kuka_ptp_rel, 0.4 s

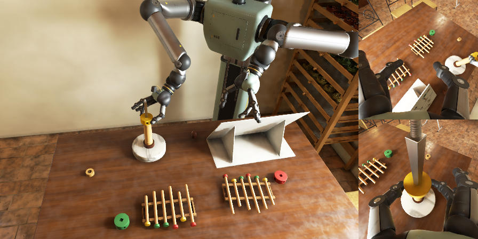R joints 108 9 -126 102 -65 -43 -81, 673 -82 220, 81 -13 -57, -12 -99 6, 51, tips 0 -37 144, 23 78 145, 0 32 146, -23 86 142. L joints 128 65 -109 127 -66 -17 -125, 592 280 402, 74 -7 -67, -9 -100 0, 66, tips 0 43 145, 23 -103 129, 0 -41 147, -23 -102 129. Torso joints 731. Base. Camera 1317 548 1036, -60 -42 -68, -59 81 2

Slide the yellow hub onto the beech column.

R: PTP_REL {A1 0.02, A2 0.01, A3 -0.01, A4 0.05, A5 -0.01, A6 -0.01, A7 0.04}
R: GRIP(56.3)
R: SET_thumb({thumb_x 0.0, thumb_y -11.8, thumb_z 1.1})
R: SET_index({index_x 0.0, index_y 0.9, index_z 0.0})
R: SET_middle({middle_x 0.0, middle_y 15.6, middle_z 2.0})
L: PTP_REL {A1 0.02, A2 -0.01, A3 0.01, A4 0.04, A5 -0.03, A6 0.00, A7 0.05}
L: GRIP(66.0)
